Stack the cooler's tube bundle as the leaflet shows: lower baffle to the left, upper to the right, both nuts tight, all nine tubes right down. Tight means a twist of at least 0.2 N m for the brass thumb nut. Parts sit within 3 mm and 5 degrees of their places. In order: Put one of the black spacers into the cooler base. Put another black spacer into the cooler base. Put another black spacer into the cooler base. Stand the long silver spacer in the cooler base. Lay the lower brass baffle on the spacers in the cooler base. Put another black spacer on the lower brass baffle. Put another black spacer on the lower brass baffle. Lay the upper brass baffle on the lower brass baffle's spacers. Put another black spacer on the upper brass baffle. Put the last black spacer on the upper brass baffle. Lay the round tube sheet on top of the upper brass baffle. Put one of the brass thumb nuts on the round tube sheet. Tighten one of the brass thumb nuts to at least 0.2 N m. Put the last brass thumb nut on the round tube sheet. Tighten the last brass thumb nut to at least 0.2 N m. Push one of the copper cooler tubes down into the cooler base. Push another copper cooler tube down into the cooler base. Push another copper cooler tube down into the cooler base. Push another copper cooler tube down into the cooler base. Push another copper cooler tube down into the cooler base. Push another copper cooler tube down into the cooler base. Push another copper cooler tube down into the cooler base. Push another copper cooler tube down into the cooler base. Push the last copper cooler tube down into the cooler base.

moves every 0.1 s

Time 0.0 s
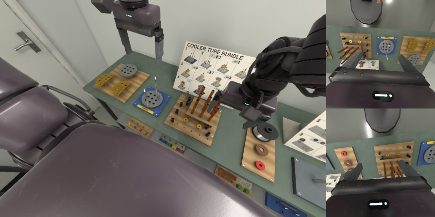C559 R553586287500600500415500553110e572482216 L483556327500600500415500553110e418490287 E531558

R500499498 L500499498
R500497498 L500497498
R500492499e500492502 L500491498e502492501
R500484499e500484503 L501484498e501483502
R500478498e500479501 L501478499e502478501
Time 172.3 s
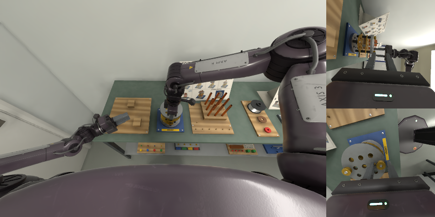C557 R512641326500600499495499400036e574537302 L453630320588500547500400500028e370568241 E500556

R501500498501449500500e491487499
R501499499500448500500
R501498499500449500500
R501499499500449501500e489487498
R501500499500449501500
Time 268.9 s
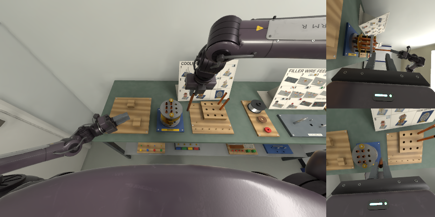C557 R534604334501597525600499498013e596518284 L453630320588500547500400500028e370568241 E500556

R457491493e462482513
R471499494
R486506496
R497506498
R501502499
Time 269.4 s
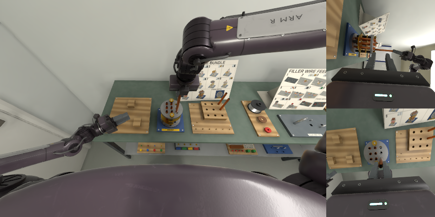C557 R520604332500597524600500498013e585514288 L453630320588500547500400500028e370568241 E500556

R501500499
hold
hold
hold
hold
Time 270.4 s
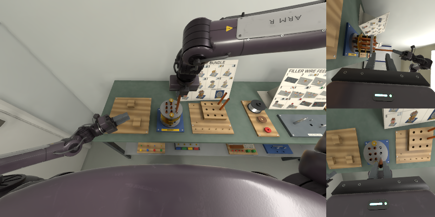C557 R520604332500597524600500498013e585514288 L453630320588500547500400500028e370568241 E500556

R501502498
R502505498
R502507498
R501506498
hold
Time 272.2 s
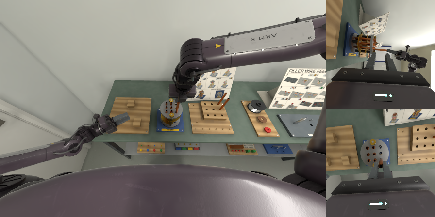C557 R520617332500597524600500498013e584520292 L453630320588500547500400500028e370568241 E500556

R501539499e491518512
R501538498e492520512
R501533498e493519510
R502528499
R502521499
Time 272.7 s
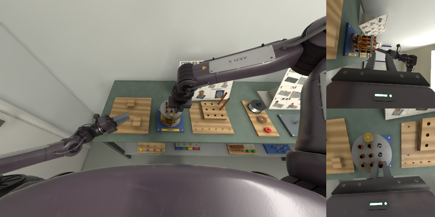C557 R520636332500597524600500498013e581529298 L453630320588500547500400500028e370568241 E500556

R501515498
R501510498
R501507499500500500510
R501504499500500500506
hold
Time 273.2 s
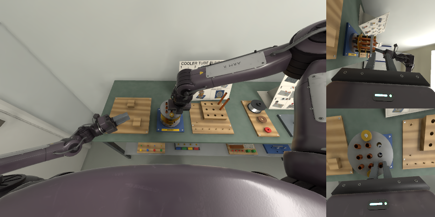C557 R520641332500597525600500498013e580533299 L453630320588500547500400500028e370568241 E500556

hold
R501500499
hold
hold
hold
R501488499
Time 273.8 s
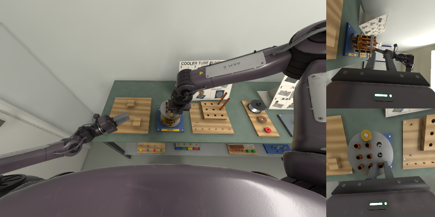C557 R520641332500597524600500498019e580533299 L453630320588500547500400500028e370568241 E500556

R504477500500500500511
R519477504
R535483508e527489484
R547491511e535500482
R552497513e541511480
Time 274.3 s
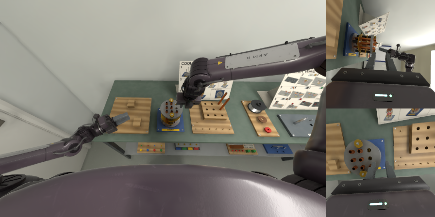C557 R533632336501597524600500498030e592528292 L453630320588500547500400500028e370568241 E500556

R553500514e539517479
R552500514e534516478
R552500514e530517478
R551500513e526516479
R552500513
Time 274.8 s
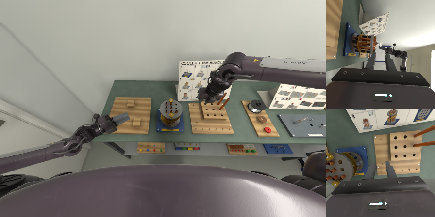C557 R561632344500597524600500498030e611537279 L453630320588500547500400500028e369568241 E500556

R553501513
R552501513
R551500514e511511487
R551500514e507510492
R550501512e504504495
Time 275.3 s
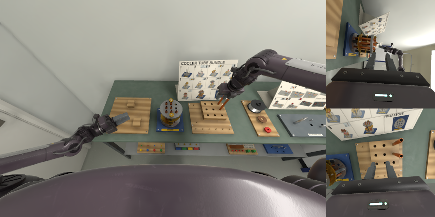C557 R590633351500597524600500498030e618542270 L453630320588500547500400500028e369568241 E500556

R542499511
R531499508
R518500504
R508500501
hold
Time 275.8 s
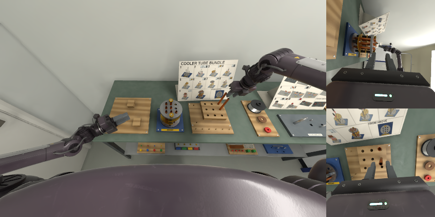C557 R605633355500597524600500498030e619543269 L453630320588500547500400500028e369568241 E500556

hold
hold
hold
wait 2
R498499499
hold
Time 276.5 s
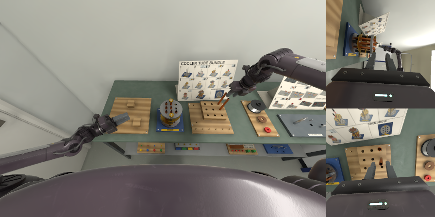C557 R605633356500597524600500498030e619543269 L453630320588500547500400500028e369568241 E500556

hold
hold
R500506498
R500513498
R501516498
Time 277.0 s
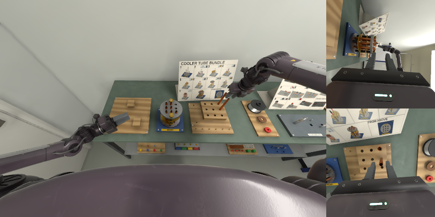C557 R605637355500597524600500498030e619544269 L453630320588500547500400500028e369568241 E500556

R500515499500500500478
R500511499
R500507499
hold
R500500498
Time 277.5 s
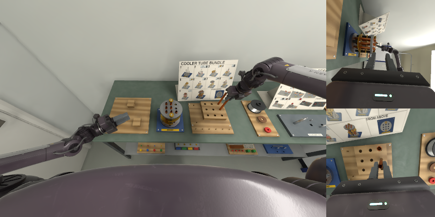C557 R605642355501597524600500498013e618546271 L453630320588500547500400500028e369568241 E500556

hold
hold
R500500499500500500495
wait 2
R500489499
R500477499
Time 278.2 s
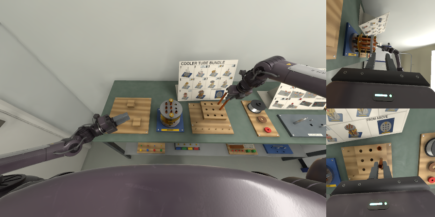C557 R605639355501597524600500498013e618545270 L453630320588500547500400500028e369568241 E500556

R500465499
R497460498
R484462496
R469469493e496486502
R458477491
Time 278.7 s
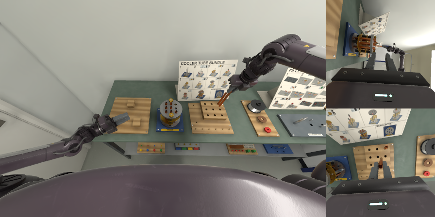C557 R595620354501597525600500498013e619539268 L453630320588500547500400500028e369568242 E500556

R453482490
R452485490
R452486490
R452486489
R452487489e483488518
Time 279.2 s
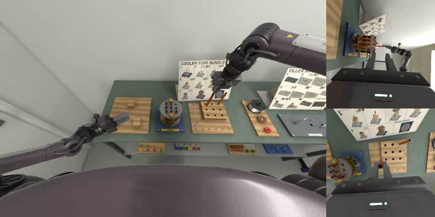C557 R569612349501597524600500498013e614535273 L453630320588500547500400500028e369568241 E500556

R452487490e478481519
R451487490e475479519
R452487489e473481518
R452487489e470478517
R453487489e468480517
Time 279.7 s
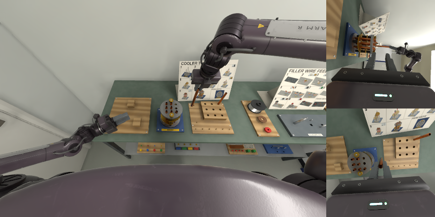C557 R542606344501597524600500498013e601523283 L453630320588500547500400500028e370568241 E500556

R453488490e467484516
R453489490e463482513
R456491490e464484511
R471499492e475494510
R486506496e488502508
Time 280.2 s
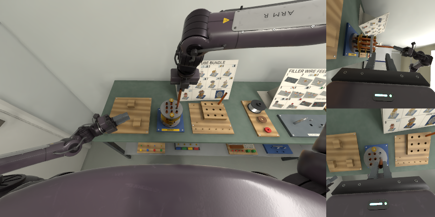C557 R521603340501597524600499498013e585515290 L453630320588500547500400500028e370568241 E500556

R496506498e495504505
Re497502502
R501500498
hold
hold
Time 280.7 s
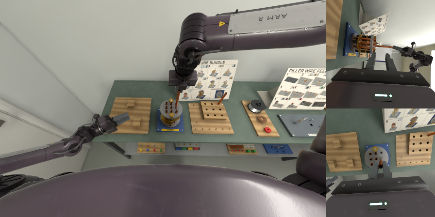C557 R519604340501597524600500498013e583516291 L453630320588500547500400500028e369568241 E500556

hold
hold
hold
R503500499
R504500499
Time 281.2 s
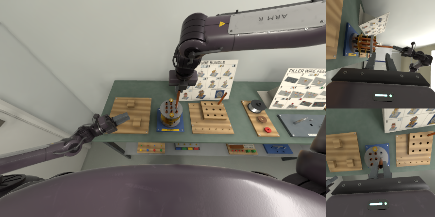C557 R520604340501597524600500498013e583516291 L453630320588500547500400500028e370568241 E500556

hold
hold
R501502499
R500505500
R500506499
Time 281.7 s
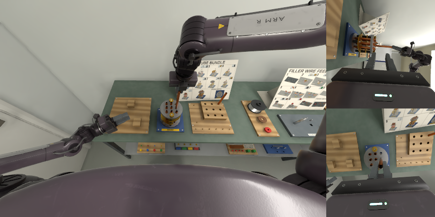C557 R520606340501597524600500498013e583517291 L453630320588500547500400500028e370568241 E500556

R501505499
hold
hold
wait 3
R500499498
hold
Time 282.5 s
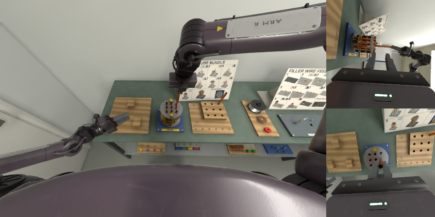C557 R520607340501597524600500498013e583517291 L453630320588500547500400500028e370568241 E500556

hold
R501499499
hold
R501501499
R501509499
R501519499
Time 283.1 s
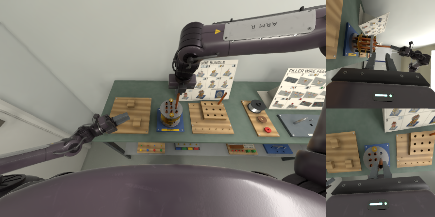C557 R520610340501597524600500498013e582518292 L453630320588500547500400500028e370568241 E500556

R501529499
R502536499
R502539499e494518510
R502538499e493518510
R501533498e494518509
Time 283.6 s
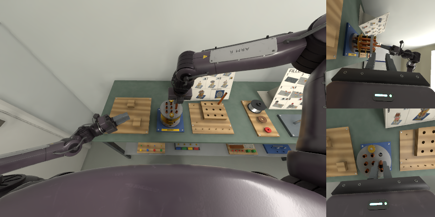C557 R520631340501597524600500498013e580528297 L453630320588500547500400500028e370568241 E500556

R502528498e495516507
R502521498
R501515499
R501510499
R501507499500500500510
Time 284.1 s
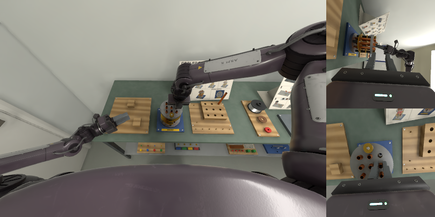C557 R520640340501597524600500498013e579534300 L453630320588500547500400500028e370568241 E500556

R501503499500500500506
hold
hold
hold
hold
hold
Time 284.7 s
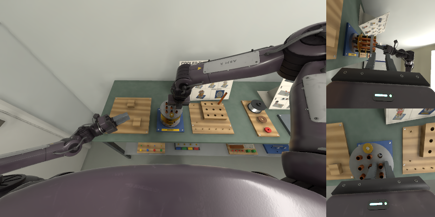C557 R520641340501597524600500498023e579534300 L453630320588500547500400500028e370568241 E500556

hold
hold
hold
R501488499
R504477500500500500511
